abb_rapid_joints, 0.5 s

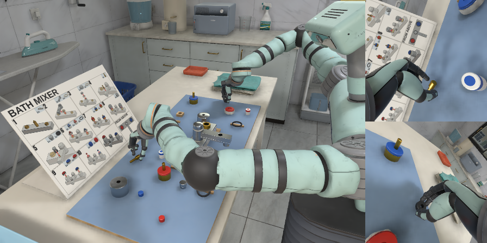R joints 121 88 -115 116 -143 90 -96, 546 -379 39, 0 0 -100, 62 -79 0, 17, tips 13 24 104, 20 55 105, 5 53 105. L joints 98 47 -75 75 80 -70 50, 718 138 30, 9 22 -97, -93 38 0, 16, tips 13 -19 104, 13 -59 105, 6 -37 62. Torso joints 130. Base. Camera 264 759 587, 36 -79 -50, -92 -40 -3
T_ROB_R: MoveAbsJ [120.9,87.5,-114.8,115.7,-143.0,89.8,-96.0], vmax, fine, tool0;
T_ROB_R: g_MoveTo 17.2;
T_ROB_R: Set_thumb [12.7,24.2,104.3];
T_ROB_R: Set_index [19.6,54.6,105.1];
T_ROB_R: Set_middle [5.1,53.5,105.0];
T_ROB_L: MoveAbsJ [97.5,47.4,-74.6,74.7,80.4,-70.0,50.0], vmax, fine, tool0;
T_ROB_L: g_MoveTo 15.7;
T_ROB_L: Set_thumb [12.6,-19.4,104.2];
T_ROB_L: Set_index [13.0,-58.8,105.2];
T_ROB_L: Set_middle [5.6,-36.7,61.8];
Set_torso [130.3];
Set_base [0.0,0.0,0.0];

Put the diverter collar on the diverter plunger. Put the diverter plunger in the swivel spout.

T_ROB_R: MoveAbsJ [120.7,87.3,-114.8,115.5,-143.0,89.7,-95.9], vmax, fine, tool0;
T_ROB_R: g_MoveTo 2.6;
T_ROB_R: Set_thumb [13.3,36.5,100.6];
T_ROB_R: Set_index [18.7,48.2,103.4];
T_ROB_R: Set_middle [4.7,48.5,103.2];
T_ROB_L: MoveAbsJ [92.5,49.4,-67.3,67.5,98.5,-61.3,35.8], vmax, fine, tool0;
T_ROB_L: g_MoveTo 15.4;
T_ROB_L: Set_thumb [12.7,-19.8,103.9];
T_ROB_L: Set_middle [5.6,-36.8,61.5];
Set_torso [131.1];
Set_base [0.0,-0.1,0.0];
